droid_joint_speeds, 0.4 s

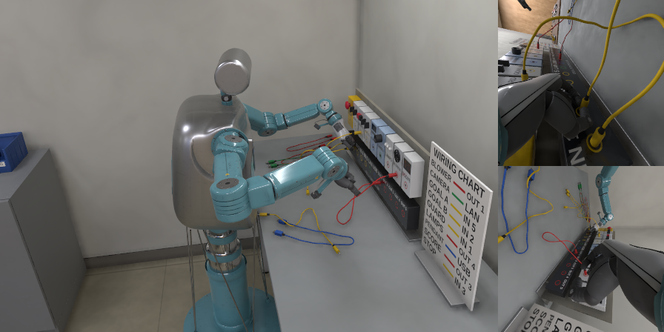R joints 84 98 -70 125 120 -45 -88, 441 -335 229, 67 1 -74, -1 100 0, 12, tips 18 28 106, 17 66 107, 7 43 74. L joints 47 39 -21 79 80 -71 -95, 613 294 71, 57 -2 -82, 2 100 -1, 2, tips 21 -35 106, 19 -58 108, 6 -45 62. Torso joints 274. Base. Camera 82 -1511 921, 3 90 -44, 99 -8 -9

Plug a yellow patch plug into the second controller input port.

[0.00, 0.01, 0.00, 0.01, 0.00, 0.00, 0.00, 0.88, 0.000, 0.000, 0.000, 0.000, 0.000, 0.000, 0.000, 0.000, 0.000, -0.02, 0.01, 0.01, 0.03, 0.01, -0.01, 0.01, 0.95, 0.004, 0.044, 0.022, -0.006, -0.037, 0.020, 0.000, 0.000, 0.000, 0.000, 0.000, 0.000, 0.000]
